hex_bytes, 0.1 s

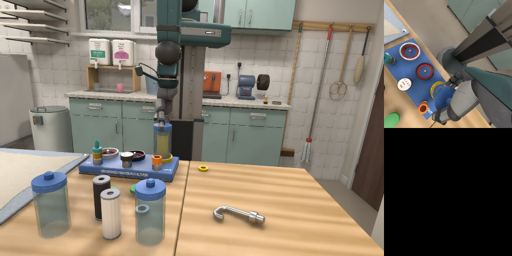R -84 200 686, 5 80 -60, -7 60 80, 68, tips 16 5 124, 21 88 125, 4 88 125. Base. Camera 325, 1 26 96, 100 -5 0

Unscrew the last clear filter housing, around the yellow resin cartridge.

8008008008008008007158068348008017DD8008057EB7FB800800800
